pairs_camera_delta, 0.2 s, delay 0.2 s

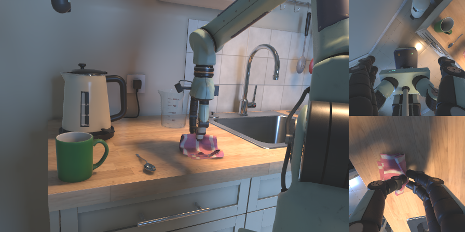R 77 54 844, -6 97 22, -10 -22 97, 0, tips 0 -10 177, 15 7 178, -15 7 178. L -188 -144 283, -6 97 23, 35 -19 92, 152, tips 0 92 177, 15 -91 178, -15 -91 178. Camera 290, 6 -97 -23

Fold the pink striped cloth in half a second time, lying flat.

R: position x=-5 y=+9 z=+41 rotation rx=+0.4 ry=+0.0 rz=+0.1 thumb thumb_x=+0 thumb_y=+16 thumb_z=-8 index index_x=+0 index_y=-12 index_z=-6 middle middle_x=+0 middle_y=-12 middle_z=-6 | L: position x=+0 y=+0 z=+0 rotation rx=-0.1 ry=+0.0 rz=+0.0
